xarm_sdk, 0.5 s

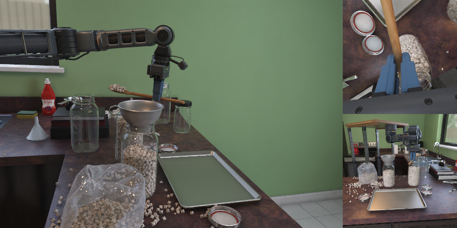R 882 -323 274, -2 7 -100, -96 -29 0, 11. Camera 52 -853 472, 84 47 -26, 50 -86 6
arm.set_servo_cartesian([882.1, -322.8, 274.2, -179.8, 4.1, -73.0])
arm.set_gripper_position(96)

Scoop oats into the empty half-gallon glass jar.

arm.set_servo_cartesian([819.3, -230.1, 275.1, -180.4, 3.7, -90.6])
arm.set_gripper_position(2)
